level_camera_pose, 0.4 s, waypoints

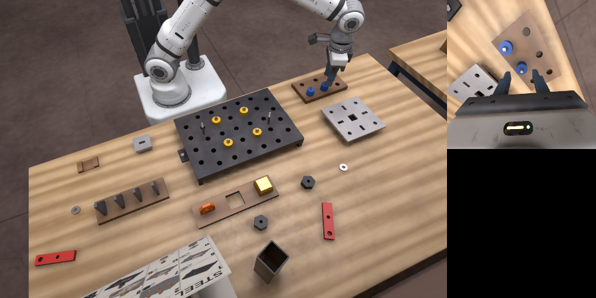R 341 668 738, 0 100 0, 13 0 99, 46. Base. Camera 1522, -4 83 55, 100 5 0
R585667434500600500513500599046 B500500500

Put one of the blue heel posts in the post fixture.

R585677435500600501512499599046
